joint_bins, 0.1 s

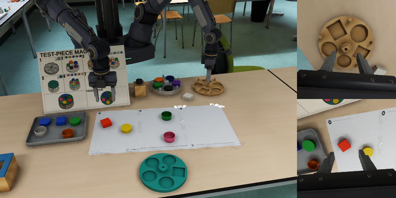R joints 3 59 22 74 -45 62 -129, 571 -109 132, 0 0 -100, 25 97 0, 59. L joints 16 42 -28 96 4 33 21, 413 454 72, 0 0 -100, 87 -50 0, 50. Torso joints 530. Base. Camera 1547 -141 722, -83 19 -53, 24 97 -3

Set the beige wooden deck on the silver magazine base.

134 128 127 123 130 128 125 138 128 128 128 128 128 128 128 117 128 128 128 128
